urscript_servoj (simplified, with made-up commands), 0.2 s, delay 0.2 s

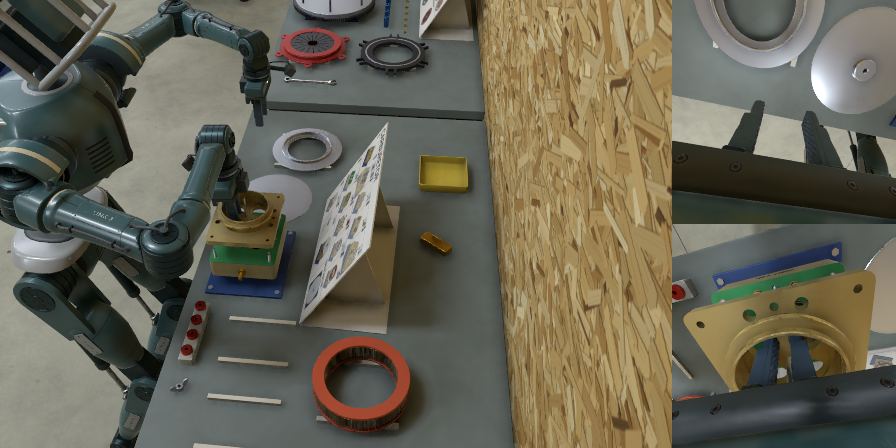R joints 83 20 -85 111 -99 94 89, 384 -19 974, 8 0 -100, 0 100 0, 14. L joints 65 79 -63 118 87 -95 38, 373 361 982, 0 0 -100, 0 -100 0, 43. Torso joints 418. Base. Camera 743 -1135 2019, -8 72 -68, 99 10 -1
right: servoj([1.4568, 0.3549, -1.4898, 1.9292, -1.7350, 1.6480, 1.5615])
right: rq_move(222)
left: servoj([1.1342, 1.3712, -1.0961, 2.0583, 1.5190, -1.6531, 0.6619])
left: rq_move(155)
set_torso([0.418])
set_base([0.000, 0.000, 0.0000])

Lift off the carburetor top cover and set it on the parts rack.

right: servoj([1.5022, 0.3516, -1.4462, 1.9348, -1.6818, 1.6892, 1.5682])
right: rq_move(255)
left: servoj([1.1336, 1.3729, -1.0962, 2.0602, 1.5189, -1.6518, 0.6623])
set_base([0.000, 0.000, 0.0001])
